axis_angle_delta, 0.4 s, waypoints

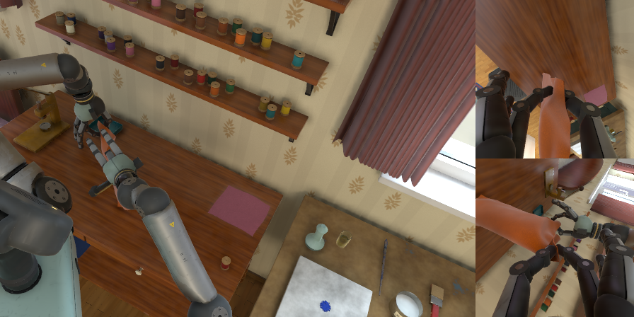R 257 375 1177, -12 91 -40, -47 31 83, 0, tips 0 -6 145, 23 78 145, 0 6 149, -23 78 145. L 235 587 1086, 21 0 -98, 96 20 21, 0, tips 0 9 146, 23 -78 145, 0 -9 148, -23 -77 145. Camera 225 -409 2016, 33 61 -72, 93 -33 15

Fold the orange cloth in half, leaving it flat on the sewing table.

right position: 0.1 0.0 0.0; thumb: 0.0 1.2 -0.5; index: 0.0 0.0 0.0; middle: 0.0 -2.1 -1.1; ring: 0.0 0.0 0.0
left position: -0.1 0.0 0.0; gripper: 0.0; thumb: 0.0 -1.5 -0.7; index: 0.0 0.0 -0.1; middle: 0.0 2.2 -1.1; ring: 0.0 -0.1 0.0
